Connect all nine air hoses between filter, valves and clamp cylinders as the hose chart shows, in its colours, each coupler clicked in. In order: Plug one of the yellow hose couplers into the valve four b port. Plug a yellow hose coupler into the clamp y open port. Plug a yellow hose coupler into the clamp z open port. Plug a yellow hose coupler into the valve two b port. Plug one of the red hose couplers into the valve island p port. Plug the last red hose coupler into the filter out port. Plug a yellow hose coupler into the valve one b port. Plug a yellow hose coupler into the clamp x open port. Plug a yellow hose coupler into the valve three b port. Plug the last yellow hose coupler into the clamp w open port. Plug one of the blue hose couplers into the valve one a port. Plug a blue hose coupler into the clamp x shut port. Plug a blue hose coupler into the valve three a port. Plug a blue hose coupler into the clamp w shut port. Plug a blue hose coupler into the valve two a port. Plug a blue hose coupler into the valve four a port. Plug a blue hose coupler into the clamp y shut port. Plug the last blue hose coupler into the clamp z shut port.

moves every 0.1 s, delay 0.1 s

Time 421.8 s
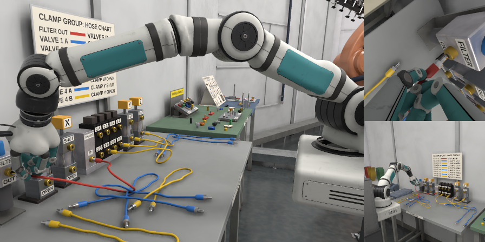C512 R409564403468591526532485594016t500492648i480507593m516522647r493511648l512504624e527487408

hold
Rr504494497
hold
hold
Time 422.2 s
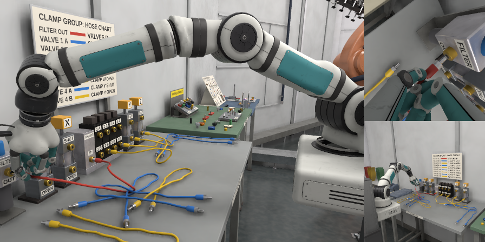C512 R409564403468591526532485594016t500492648i480507593m516522647r492511648l512504624e527487408

hold
R501498501
R502497501
R502497501
R503498500
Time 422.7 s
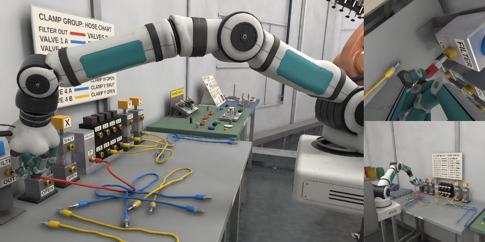C512 R409564403468591526532485594016t500491648i480507593m516522647r493511648l512504624e527487408

hold
R502497499
hold
R501497500
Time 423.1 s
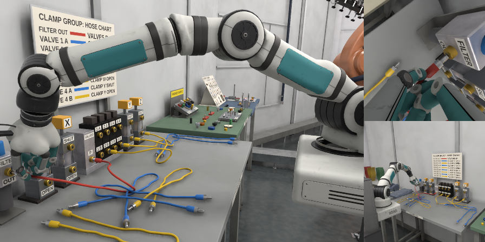C512 R409564403468591526532485593016t500491648i480507593m516522647r493511648l512504624e527486408

R500498501
R499498501
R499498502
hold
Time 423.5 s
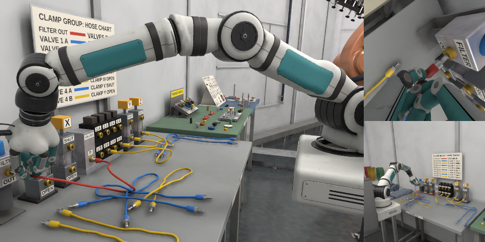C512 R409564403468591526532485594016t500492648i480507593m516522647r493511649l512504624e527487408

hold
hold
hold
R500499500
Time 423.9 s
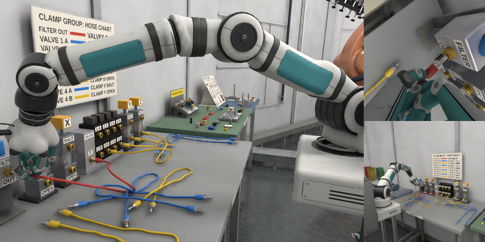C512 R409564403468591526532485594016t500492648i480507593m516522647r493511649l512504624e527487408

R501499500
R502499501
R501500501
R500500502
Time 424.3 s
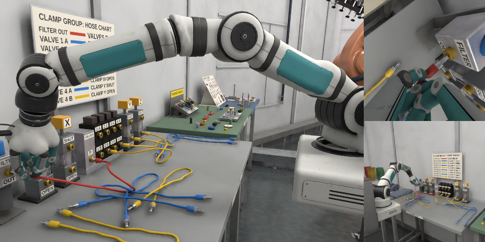C512 R409564403468591526532485593016t500492648i480507593m516522647r493511649l512504624e527487408

R499499502
R499498502
R498498502
hold
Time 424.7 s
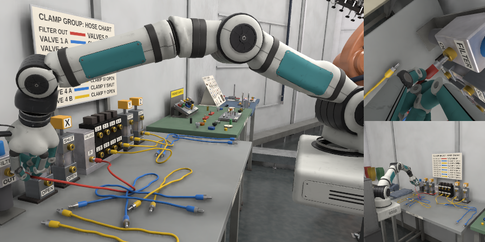C512 R408565403468591526532484594016t500492648i480507593m516522647r492511649l512504624e526488408

R499498501
hold
hold
hold
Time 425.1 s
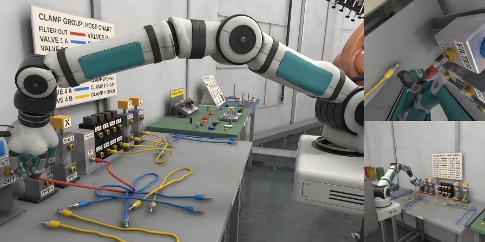C512 R408565403469591526532484594016t500492648i480507593m516522647r492511649l512504624e526488408

hold
hold
hold
hold
hold
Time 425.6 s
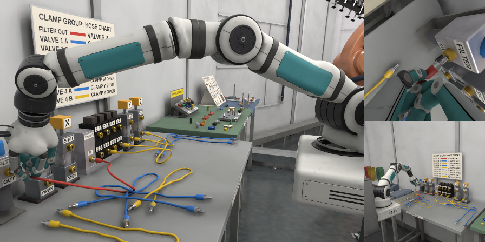C512 R408565403469591526532484594016t500492648i480507593m516522647r492511649l512504624e526488408

hold
hold
hold
hold
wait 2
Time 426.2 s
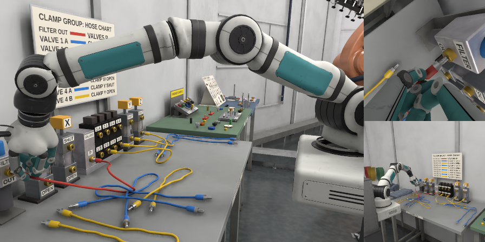C512 R408565403469591526532485594016t500492648i480507593m516522647r492511649l512504624e526488408

hold
R500496501
R500495500
R500495499
R501495500
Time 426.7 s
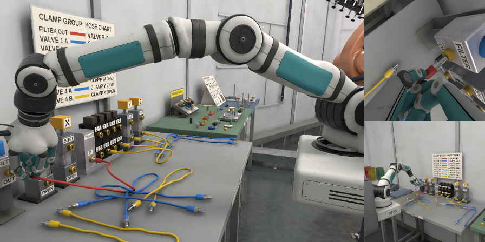C512 R408564403468591526532485594016t500492648i480507593m516522647r492511649l512504624e526488408

R502496500
R502497500
R503499500
R504499500
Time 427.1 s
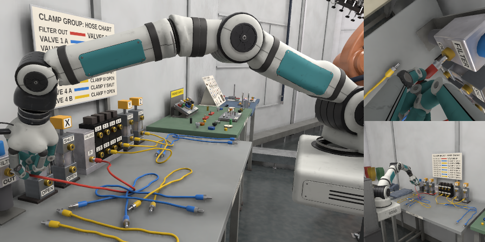C512 R408563403468591526532485593016t500492648i480507593m516522647r492511649l512504624e527487408

R505499500
R505499500
hold
R502499500
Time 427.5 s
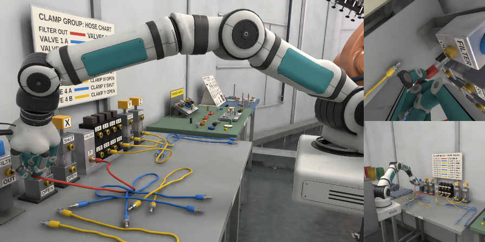C512 R410564403468591526532485594016t500492648i480507593m516522647r492511649l512504624e528485408

hold
hold
hold
hold
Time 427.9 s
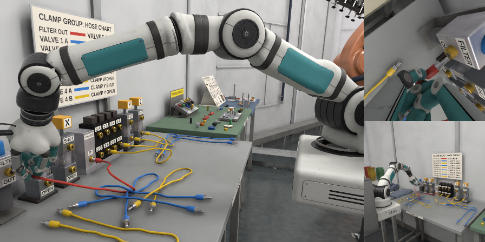C512 R410564402468591526532485594016t500492648i480507593m516522647r492511649l512504624e528486408

hold
hold
hold
hold
